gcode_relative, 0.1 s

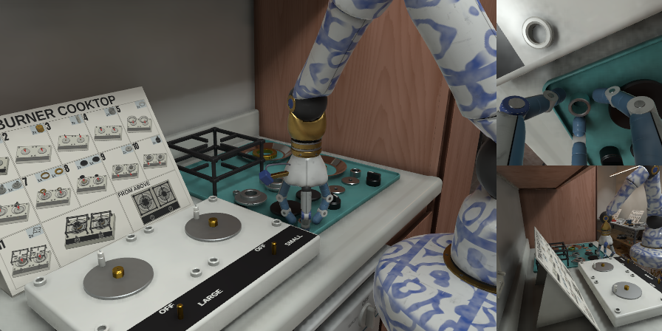R 419 4 21, -1 0 -100, 59 -81 0, 39, tips 0 -28 147, 24 14 146, -24 14 146. Base. Camera -45 715 472, 61 -71 -36, -76 -65 -2

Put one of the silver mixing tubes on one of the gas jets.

G91 G1 X0.0 Y0.0 Z0.0 A0.0 B0.0 C0.0 S38.1
M100 (thumb) 0.0 1.5 0.0
M100 (index) -1.0 -0.6 0.0
M100 (middle) 1.0 -0.5 0.0
